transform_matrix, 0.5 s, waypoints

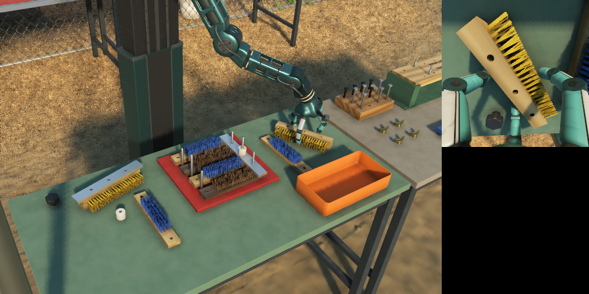R 452 286 26, 1 -3 -100, -64 -76 2, 86, tips 0 -51 153, 46 27 153, -43 25 153. Base. Camera 1287 -924 1044, -58 54 -61, 66 75 4
matrix: 0.765 -0.644 0.013 0.452 -0.644 -0.765 -0.031 0.286 0.030 0.016 -0.999 0.026; gripper: 0.086; thumb: 0.000 -0.051 0.153; index: 0.046 0.027 0.153; middle: -0.043 0.025 0.153
base: 0.000 0.000 0.000

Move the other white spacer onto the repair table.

matrix: 0.765 -0.644 0.012 0.452 -0.644 -0.764 -0.032 0.286 0.030 0.016 -0.999 0.048; gripper: 0.097; thumb: 0.000 -0.057 0.153; index: 0.049 0.028 0.153; middle: -0.049 0.029 0.153
